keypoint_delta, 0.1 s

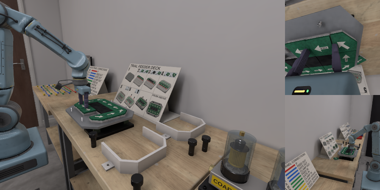R -297 226 693, -2 100 -2, -65 0 76, 60. Base. Camera 315, 1 26 97, 100 -2 0

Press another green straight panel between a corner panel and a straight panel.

R500500500505501493494501507
